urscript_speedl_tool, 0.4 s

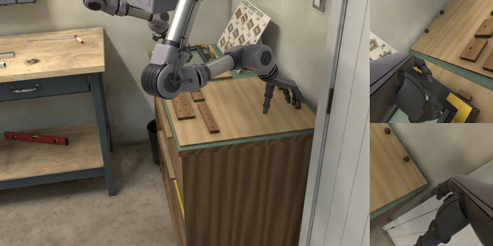R 287 671 1235, 4 100 -9, 84 2 54, 96, tips 15 -12 123, 26 105 124, 5 106 125, -16 106 122, -40 102 103. L -40 761 1868, 7 100 1, -96 7 26, 11, tips 16 -28 109, 22 -64 110, 5 -43 74, -11 -40 66, -27 -38 60. Base. Camera 843, -2 51 86, 100 4 0

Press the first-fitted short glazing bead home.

speedl(in_tool([0.000, 0.000, 0.000, 0.00, 0.00, 0.00]), a=5) # right
rq_move(0) # right
set_thumb([0.000, 0.000, 0.000]) # right
set_index([0.000, 0.000, 0.000]) # right
set_middle([0.000, 0.000, 0.000]) # right
set_ring([0.000, 0.000, 0.000]) # right
set_little([0.000, 0.000, 0.000]) # right
speedl(in_tool([-0.019, -0.044, 0.001, 0.02, 0.05, 0.67]), a=5) # left
rq_move(226) # left
set_thumb([0.000, 0.000, 0.000]) # left
set_index([0.000, 0.000, 0.000]) # left
set_middle([0.000, 0.000, 0.000]) # left
set_ring([0.000, 0.000, 0.000]) # left
set_little([0.000, 0.000, 0.000]) # left
set_base([0.000, 0.000, 0.000])
